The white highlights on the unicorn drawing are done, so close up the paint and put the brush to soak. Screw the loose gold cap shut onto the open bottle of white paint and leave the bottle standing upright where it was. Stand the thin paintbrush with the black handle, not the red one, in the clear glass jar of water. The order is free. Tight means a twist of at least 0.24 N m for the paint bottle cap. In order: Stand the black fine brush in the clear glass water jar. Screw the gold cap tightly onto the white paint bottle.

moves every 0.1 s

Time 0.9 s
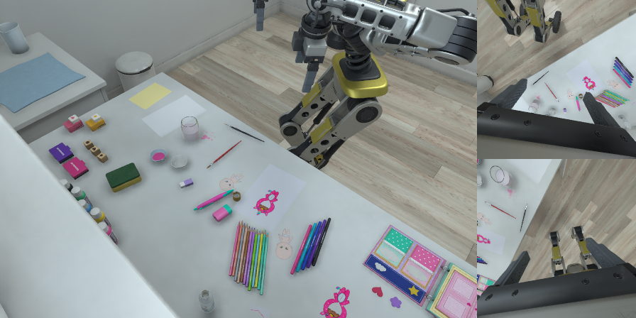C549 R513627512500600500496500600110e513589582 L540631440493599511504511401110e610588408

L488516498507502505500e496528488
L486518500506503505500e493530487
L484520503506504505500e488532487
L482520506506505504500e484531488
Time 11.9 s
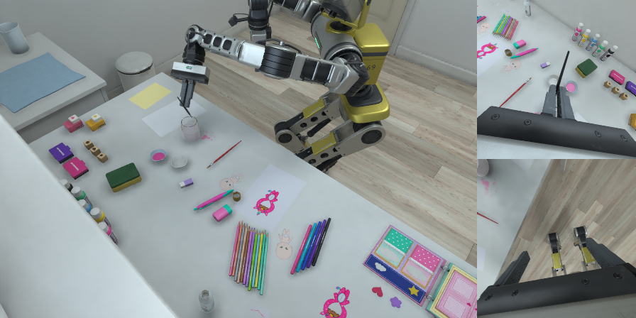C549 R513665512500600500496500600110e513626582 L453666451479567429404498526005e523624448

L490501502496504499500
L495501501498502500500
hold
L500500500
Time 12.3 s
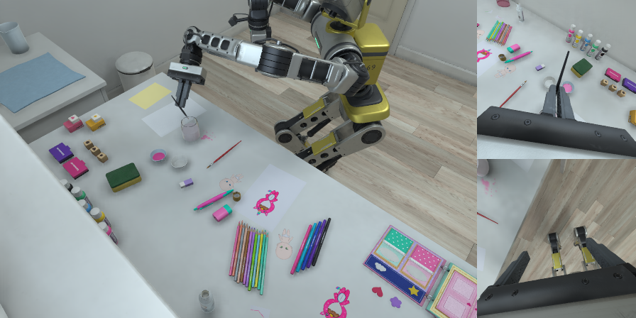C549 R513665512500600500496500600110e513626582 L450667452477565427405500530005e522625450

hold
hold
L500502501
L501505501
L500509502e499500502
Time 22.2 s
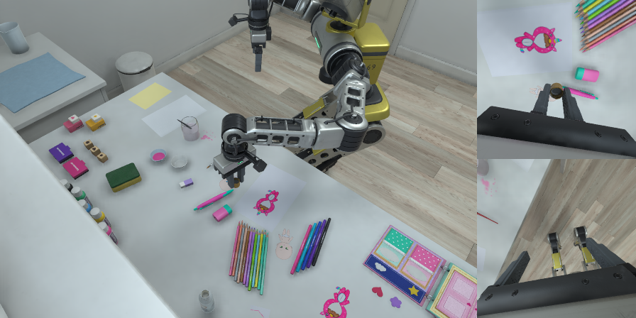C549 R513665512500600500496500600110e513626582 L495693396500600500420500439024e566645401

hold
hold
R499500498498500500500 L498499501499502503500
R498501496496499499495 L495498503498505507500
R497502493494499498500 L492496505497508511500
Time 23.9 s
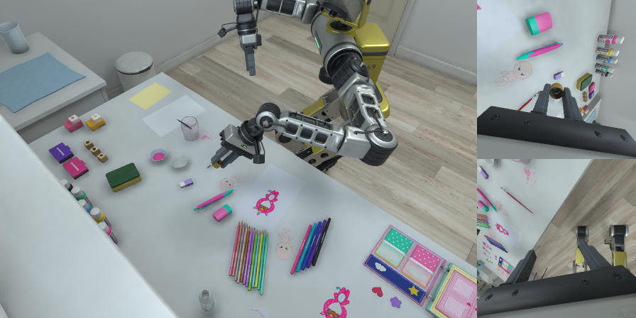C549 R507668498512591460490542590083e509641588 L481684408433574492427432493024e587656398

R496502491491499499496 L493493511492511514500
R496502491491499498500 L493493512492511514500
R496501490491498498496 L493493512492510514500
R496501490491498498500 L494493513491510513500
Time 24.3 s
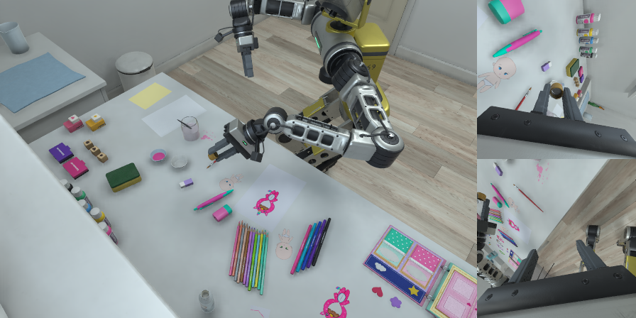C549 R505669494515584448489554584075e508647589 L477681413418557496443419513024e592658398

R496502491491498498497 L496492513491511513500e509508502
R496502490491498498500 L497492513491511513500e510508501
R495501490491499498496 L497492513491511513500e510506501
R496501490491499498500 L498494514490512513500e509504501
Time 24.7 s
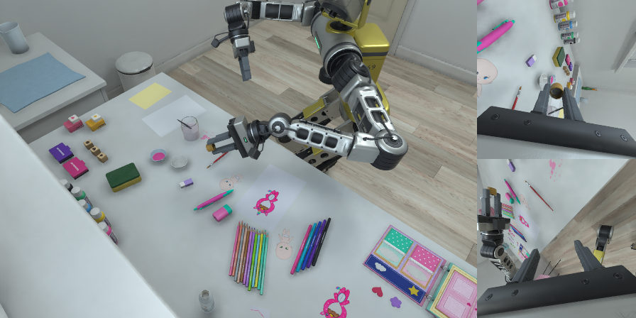C549 R504669490519576438489565576068e508653590 L476678419409540503463413533024e595661398

R496501490491498498496 L499493514490511513500e508504501
R496501490491498498500 L500494514490511512500e507504501
R496501491491498498496 L501494514490512512500e506502501
R497500491491498498500 L502493514490512512500e505501501
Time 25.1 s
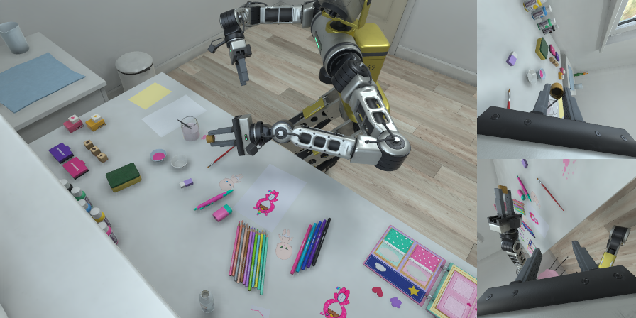C549 R502670486524566429489575566060e508659589 L476675425404524515487415551024e598662399

R496501490491499498497 L503495514490511511500
R496501491491499498500 L503496515490511511500
R496501491491498498496 L503496516490512512500
R497501491491498498500 L504496515490512512500
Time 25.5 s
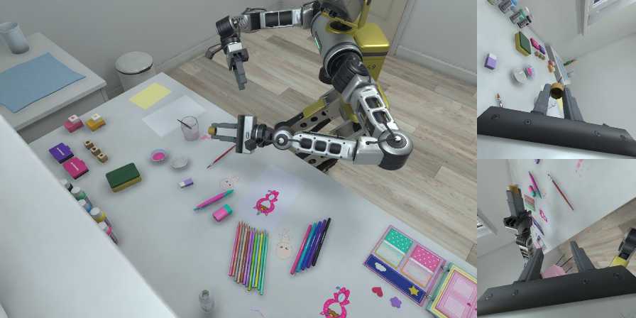C549 R500670481527555421490583555053e508666588 L477673431405510528511423563024e599661399

R497501491491498498496 L505496515490512511500
R496500492491498498500 L507497515490512510500
R495500491491499498497 L508498515490512510500
R496501491491499498500 L508497515490512511500
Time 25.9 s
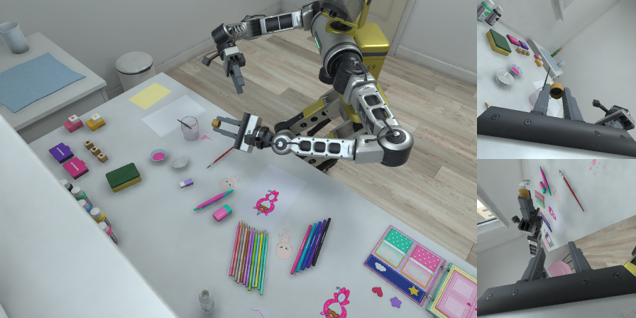C549 R499670478531543415492590543046e510672585 L480671438410501544534437570024e598657399

R497500491491498498496 L508497514490513511500
R496501492491498498500 L510499514490513511500
R496501492491499498500 L511499514490513510500
R496500492491499498500 L511499514490513510500
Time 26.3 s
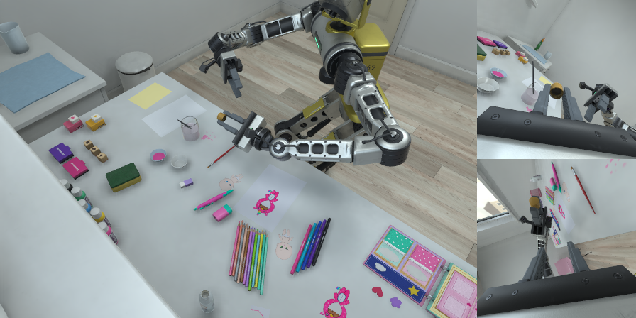C549 R497671474534530411494595530042e511679582 L484670444421495561556456570024e597656398

R496500492491498498500 L511499514490513510500
R495500492491498498500 L512500514490513510500
R496501492491498498497 L513500513490513510500
R496501492491498498500 L513500513491514510500
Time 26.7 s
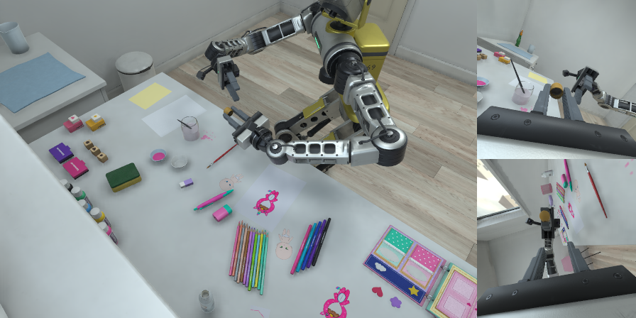C549 R495670471537519409496598518042e514684577 L488670449433495574573473563024e594656398

R496500492491499498500 L513500513491514510500
R496500492492499498500 L513501512491514509500
R496500493492498498500 L513502510492513508500
R496501494494499498500 L510502508494510506500
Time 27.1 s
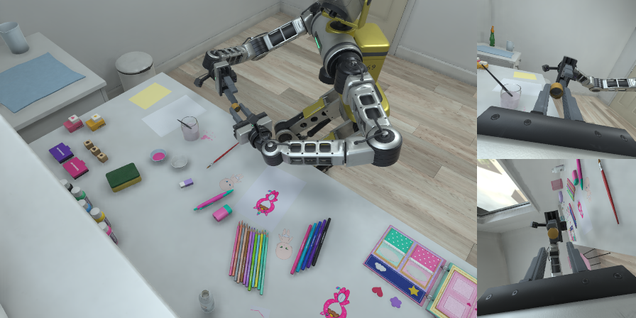C549 R493671467541504409499600504039e516687571 L495671455453498588588494547024e591656398

R498500496496500499500 L507501506496507504500
R500500498498500500500 L503500503497504502500
hold
R500500500
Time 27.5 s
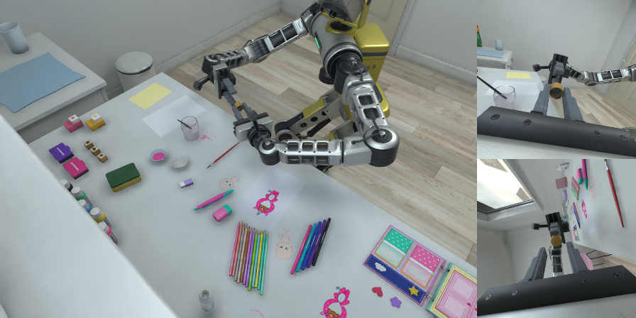C549 R493671466541500409500600500039e517688569 L497671457459501591591500541024e589656398

hold
hold
R500500498
R501500495
R503500491
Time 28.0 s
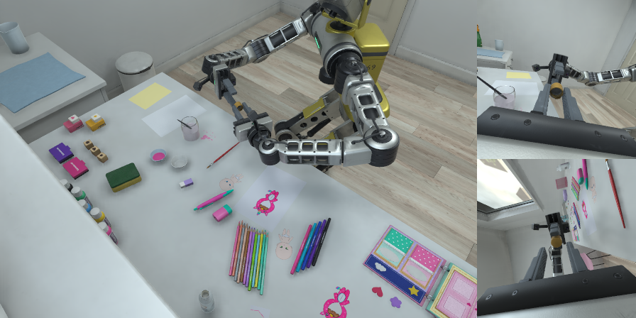C549 R493671465541500409500600500039e517688568 L496671457459501591591500541024e589656398

R504500489
R505500488
R505501489
R505501489
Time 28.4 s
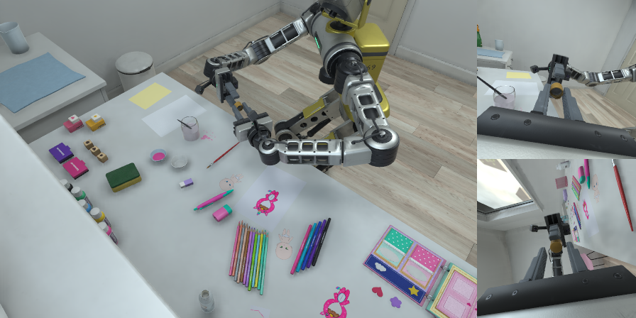C549 R495671460541500409500600500039e517687565 L496671457459501591591500541024e589656398

R505500489
R503500491
R502500494
R501500497
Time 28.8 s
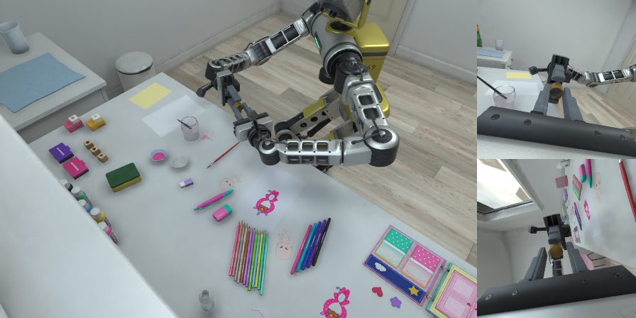C549 R497671456541500409500600500039e518687562 L496671457459501591591500541024e589656398

hold
hold
R501500499
R501500499500500500494
hold
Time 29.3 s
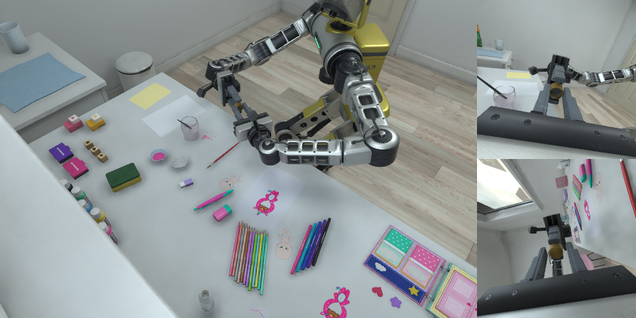C549 R497671456541500409500600500038e518687561 L496671457459501591591500541024e589656398

hold
R500500500500500500494
hold
R500500500500500500494
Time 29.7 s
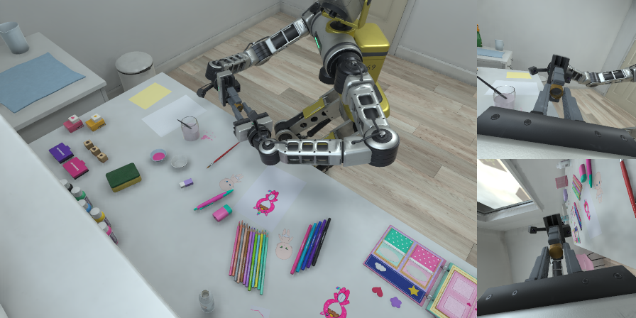C549 R497671456541500409500600500025e518687561 L496671457459501591591500541024e589656398

hold
R500500500500500500494
hold
R500500500500500500494
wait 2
L500499500500500500516
hold
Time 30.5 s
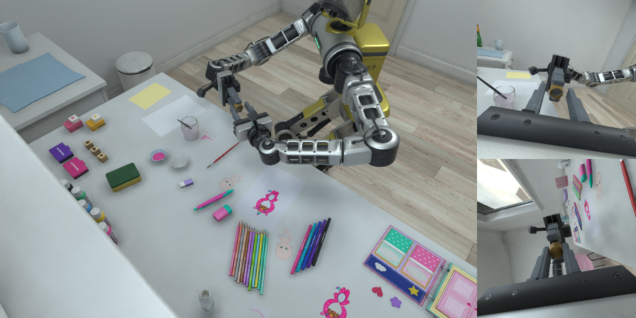C549 R497671456541500409500600500024e518687561 L496671457459501591591500541040e589656398

hold
hold
L501500498501500500510
L503500495
L506500490500500500510
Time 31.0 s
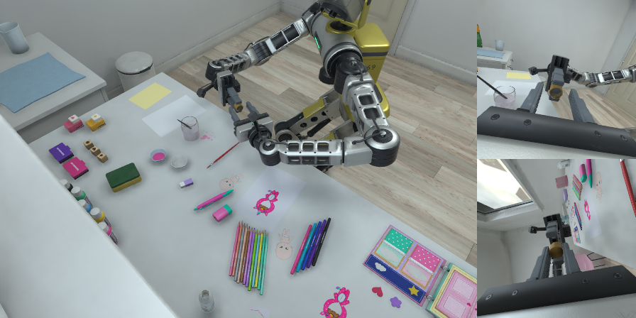C549 R497671456541500409500600500024e518687561 L497671456459500591591499541050e590656398

L507500486
L506500487
L503500493
hold
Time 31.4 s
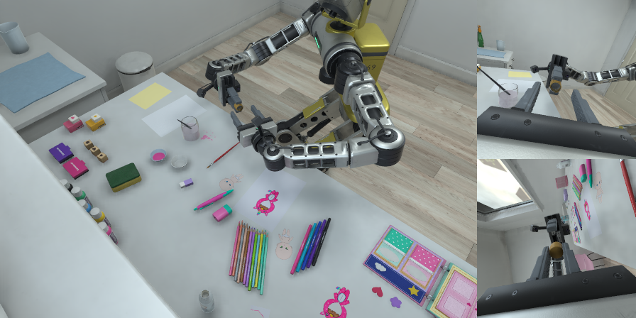C549 R497671456541500409500600500024e518687561 L499671451459500591591500541060e593656398

hold
R499500501502499501500 L494501495500497499500
R498501504504499502500 L487503489499493498500
R497501507508499505500 L480505481498488497500
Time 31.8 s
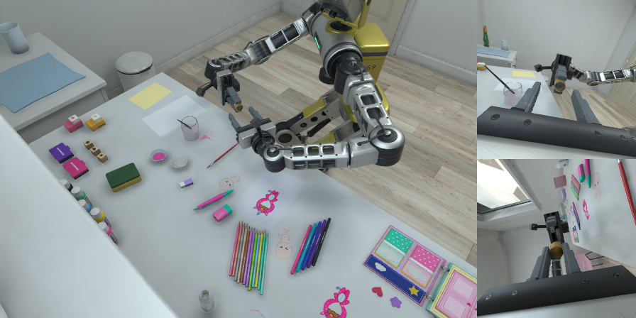C549 R497671456542503409498600503024e517685562 L497671449455501589589498545060e593656398

R496502509510498507500 L475505473498484496500
R496501510511498507500 L473506469499483495500
R496502510511498507500 L474508467499483495500
R496502511511498507500 L476509467499482495500
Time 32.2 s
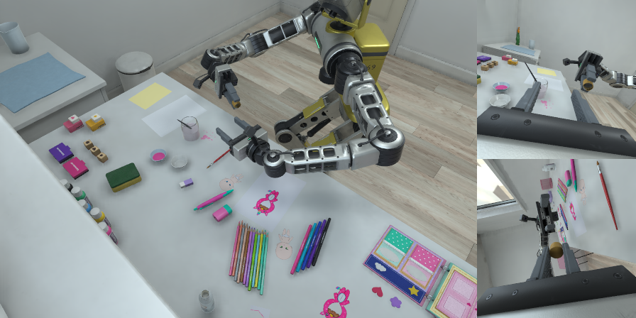C549 R495672460543520412489598516024e513678565 L487673438437506578577495563060e592656398

R497502510511498507500 L477509466500482495500
R496501510511498507500 L478509465500482495500
R496501511512497507500 L478509464500482495500
R496502512512497507500 L480509463500482496500
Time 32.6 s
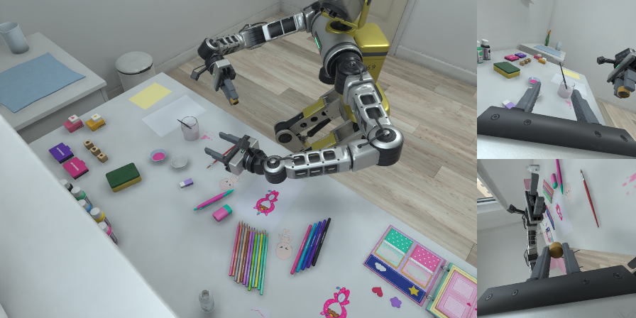C549 R493672465542541419477591534024e511670566 L476678421418513556555489583060e591656398

R496502511511498508500 L483508463500482496500
R495501511511498508500 L486509462500482496500
R495500511511498507500 L487508462500482496500
R496500511511498507500 L489509462501482496500
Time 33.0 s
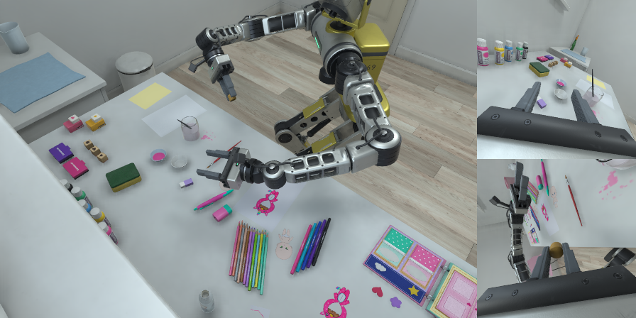C549 R491673470539556427467582546024e510661566 L470681406408517535533487593060e590656398

R496500511511498507500 L492509462501482496500
R496501512511498507500 L494509461501482497500
R496501512511498507500 L495507461500482497500
R495501512511498507500 L497507460500482497500
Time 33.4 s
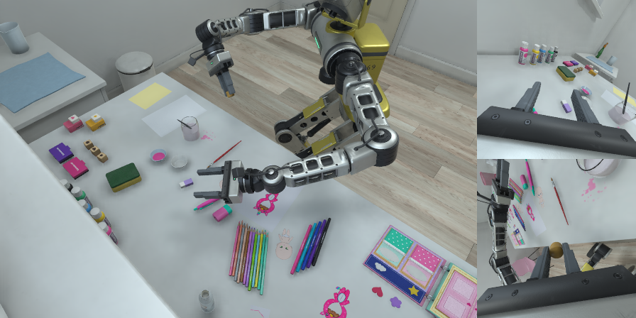C549 R489673475534573440456568558024e510654565 L467685387403522507503484599060e589656398

R495501512511498507500 L499508461500482498500
R496501510510498507500 L501508464500484498500
R496500509509498506500 L503507469500486498500
R496500509509498505500 L505507469500485498500
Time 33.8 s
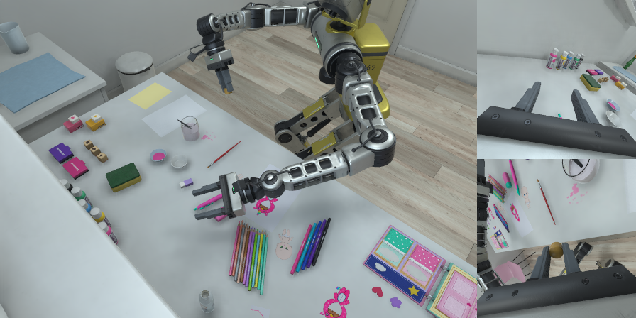C549 R487673480527584453448554566024e511648563 L467688372405526484479484596060e587656398

R495500511510498506500 L506507465500484499500
R494499512511498507500 L507507461499483499500
R495500512511498507500 L510507459498482499500
R495500512511498507500 L513508459498482499500
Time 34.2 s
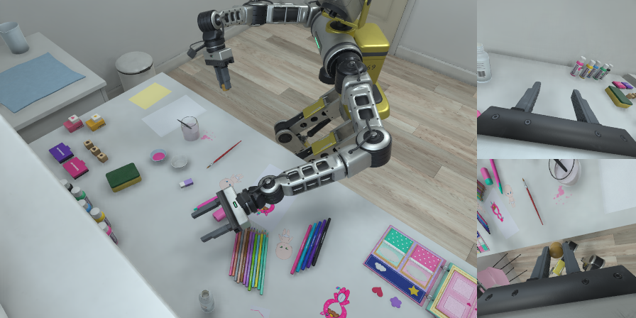C549 R485673485520592468441538572024e512643560 L471692355413527460455486588060e585657398

R495499513511498508500 L514507460497482498500
R495499512511498508500 L515507461497482498500
R495499512512498507500 L517507462496482498500e489500500
R495499512512498507500 L518507464495482498500
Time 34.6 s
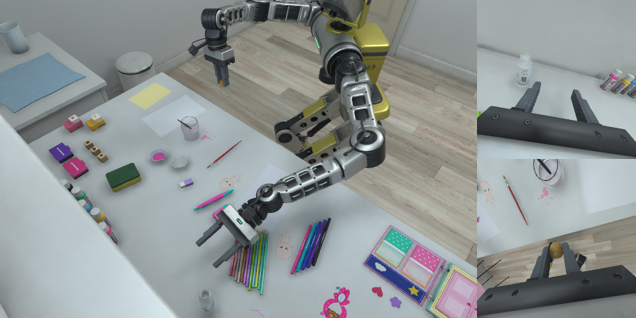C549 R483673490510598485436518575024e514638558 L477695338427527437433491574060e581657398

R494498512511498507500 L519506466494483498500
R495499511509498506500e504496496 L517505471494486497500e487498501
R496499508507499504500e504495496 L513503478496489498500
R498499506505499503500 L509499483497492499500
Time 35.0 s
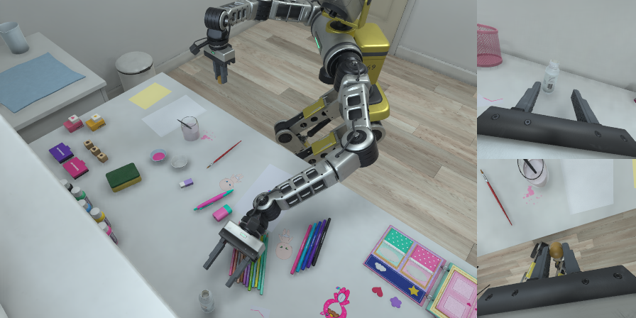C549 R481672495501600498433502574024e516635556 L484697326442523422419498559060e576657398

R499499502
L501501499500499499500
hold
R500500500 L500500500
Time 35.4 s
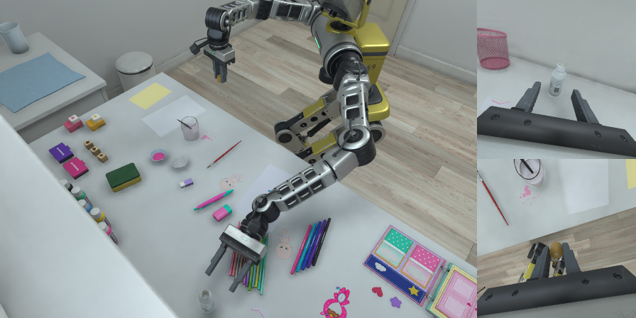C549 R480672495500600500433500574024e516635556 L485697324446523419417500556060e575657399

hold
hold
L498501497
L495501494
L492503490
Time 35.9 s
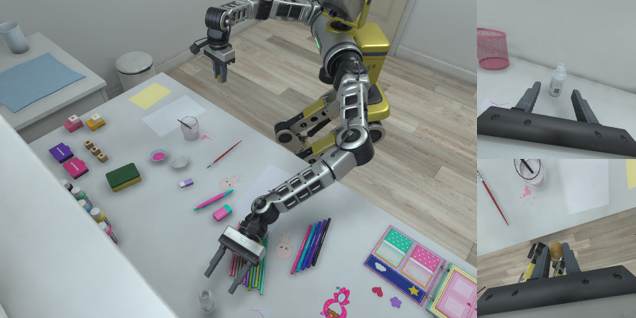C549 R480672495500600500433500574024e516635556 L484697323446523419417500556060e573657399

L490503487
L489503486
L489503486
L490503486
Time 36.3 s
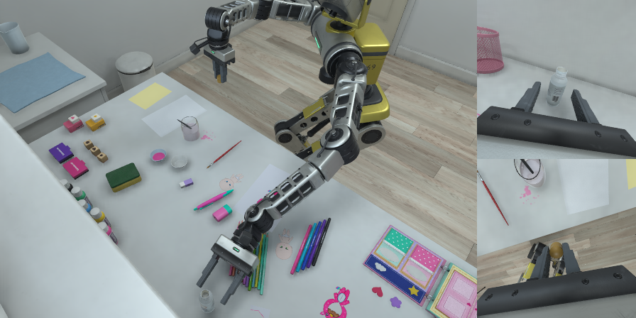C549 R480672495500600500433500574024e516635556 L480698318445523419417500556060e563659401

L491503486
L493502490
L495501494
L498500497
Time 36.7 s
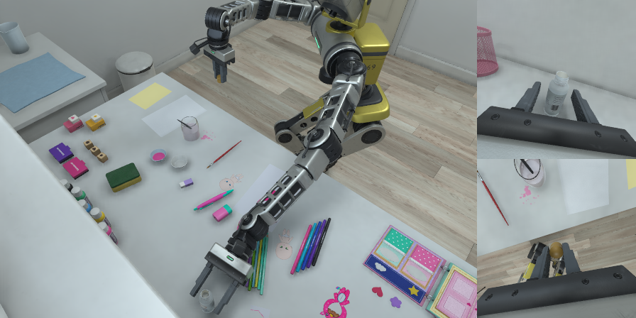C549 R480672495500600500433500574024e516635556 L477699312445523420417500556060e554663406

hold
hold
L500500500499500500492
hold
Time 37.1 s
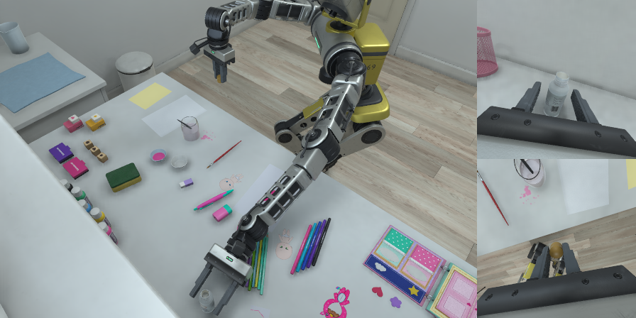C549 R480672495500600500433500574024e516635556 L477699312445523419417500556052e553664406

L500500500500500500492
hold
L500500500500500500492
hold
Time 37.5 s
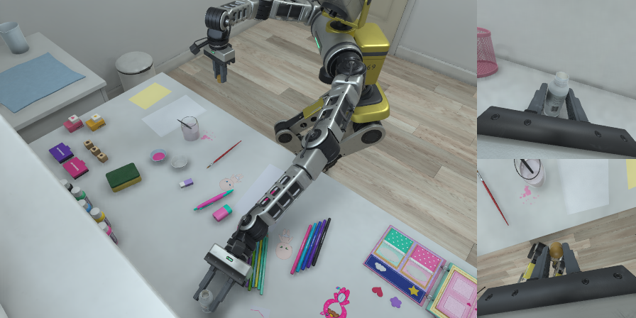C549 R480672495500600500433500574024e516635556 L477699312445523419417500556036e553664406

L500500500500500500492
hold
L500500500500500500492
hold
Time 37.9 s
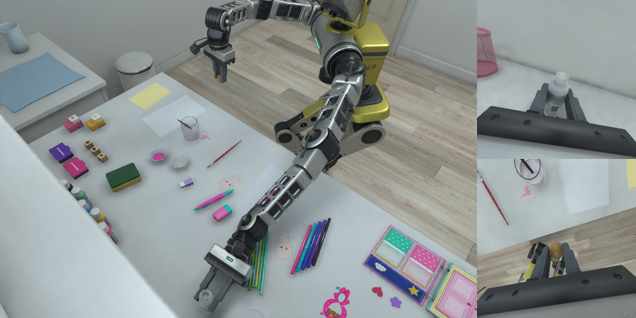C549 R480672495500600500433500574024e516635556 L477699312445523419417500556032e553664406

hold
hold
L500496500
L500491500
L501484501
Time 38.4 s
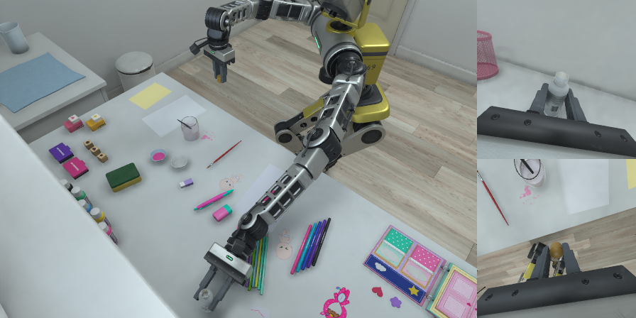C549 R480672495500600500433500574024e516635556 L477697312445523419417500556032e554662405

L500480505500501500500
L499479516500504500500
L498481528500507500500
L497488537500508500500
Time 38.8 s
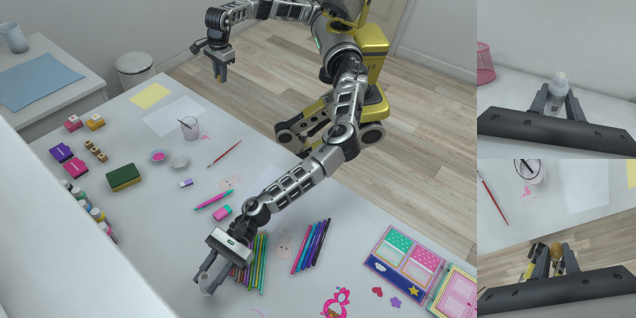C549 R480672495500600500433500574024e516635556 L476689319441523422420500560032e565655401

L495495541500510500500
L495498542500511500500
L496499542500510501500
L496500544500510501500
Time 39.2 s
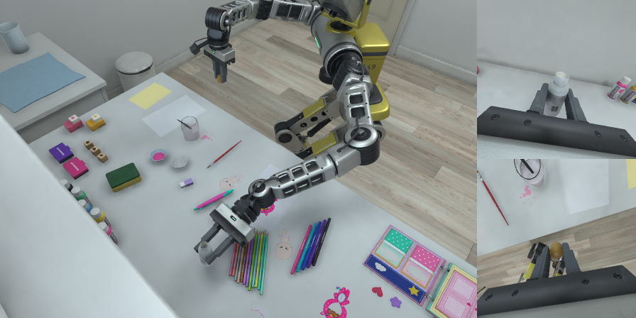C549 R480672495500600500433500574024e516635556 L474688339430523433431500572032e577655398

L496500544500511500500
L497499544500511500500
L496499545500510500500
L495499545500510500500
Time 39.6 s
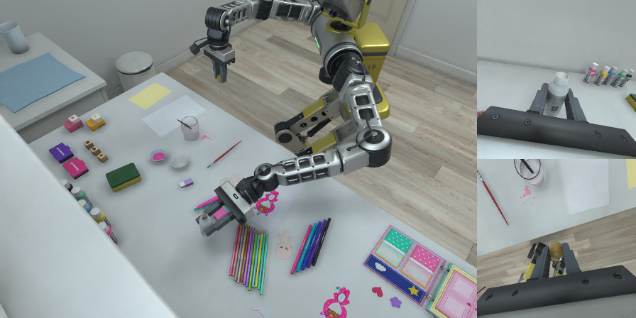C549 R480672495500600500433500574024e516635556 L473688358420523444443500582032e585657398

L496500545500510500500
L497500544500510500500
L497500544500511500500
L497500544500511500500
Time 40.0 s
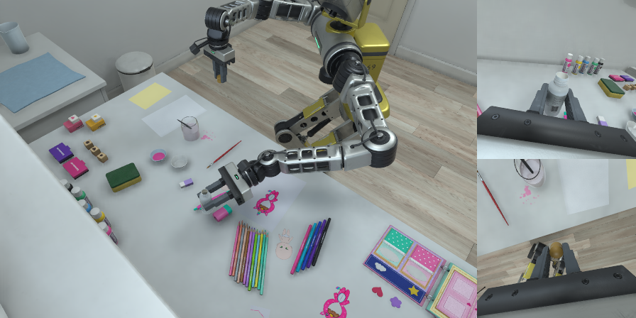C549 R480672495500600500433500574024e516635556 L471688378413523457456500590032e589657398

L497500544500510500500
L498500544500510500500
L499500543500511500500
L501500543500511500500
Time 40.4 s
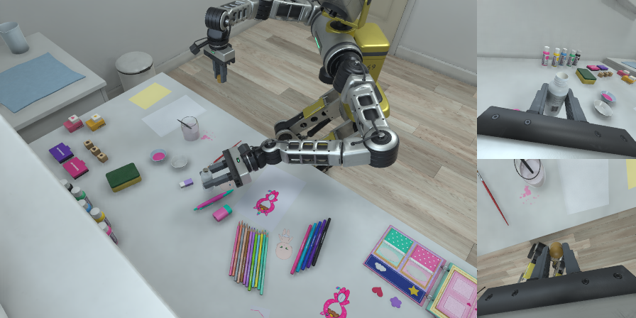C549 R480672495500600500433500574024e516635556 L471688397407523471470500595032e590657398

L502500544500511500500
L502501545500512500500
L502501544500512500500
L501501544500511500500
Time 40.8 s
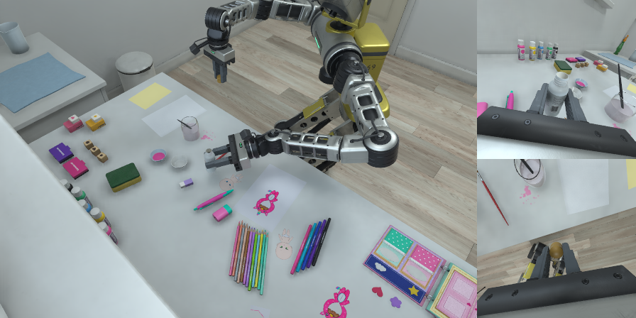C549 R480672495500600500433500574024e516635556 L472688416404523487487500599032e590657398

L502501544500511500500
L502501544501511500500
L503501543501511501500
L503502543500511500500
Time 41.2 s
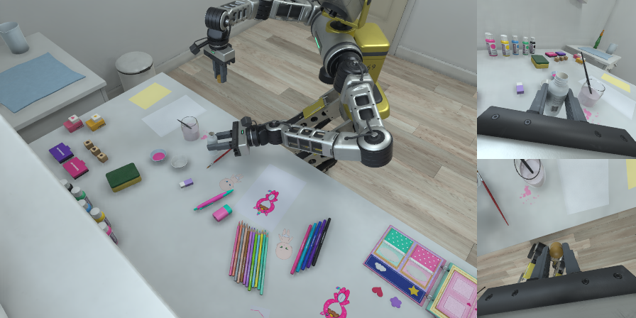C549 R480672495500600500433500574024e516635556 L472689433403523501501500600032e586657398

L503503543500511500500
L503501544500511500500
Re500500499 L503501545500511500500e481496502
L502501545500512500500
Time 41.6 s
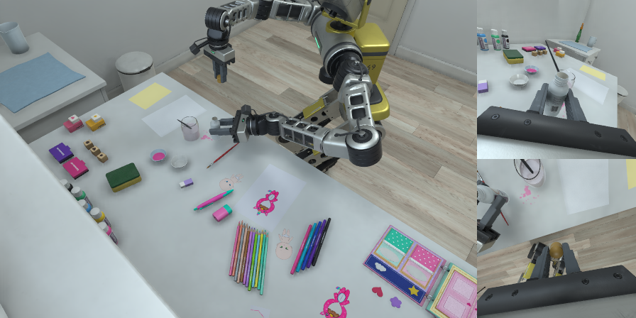C549 R480672495500600500433500574024e516635556 L474690452404523517518500598032e579656398

L502500543500512500500
L504503543500511500500
L504502544500511500500
L504502544500511500500
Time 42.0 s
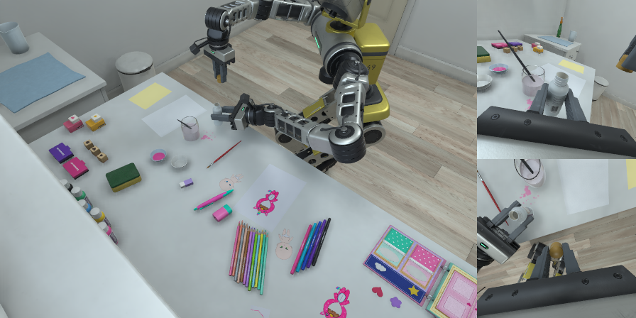C549 R480672495500600500433500574024e516635556 L475690473409523535536500593032e568655400

L504502543500511500500
L504501541500510500500e473496510
L504500537500509500500e475495509
L504499530500508500500e480496509
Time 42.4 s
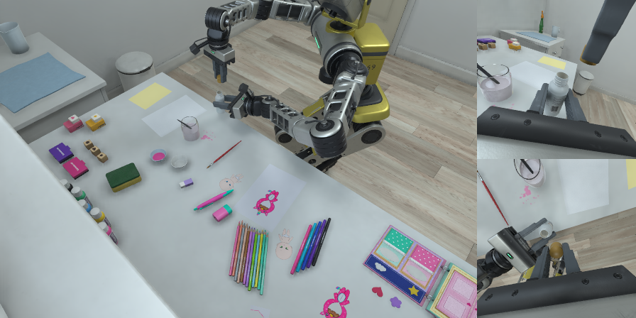C549 R480672495500600500433500574024e516635556 L477691490415523548549500587032e557654404

L503500523500506500500
L501500516500504500500
L501500510500503500500
hold
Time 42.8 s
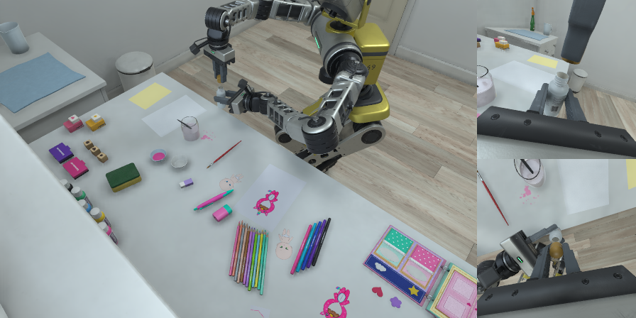C549 R480672495500600500433500574024e516635556 L477691496418523553554500584032e551654406

hold
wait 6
R500502500
R500504499
R500507499
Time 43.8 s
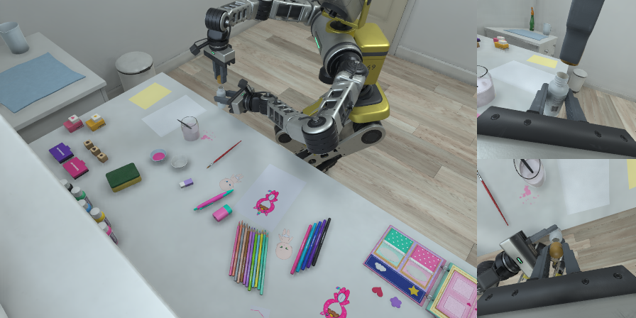C549 R480673495500600500433500574024e516635556 L477691496418523553554500584032e551654406

R500509499
R499509499
R499509499
R500507499
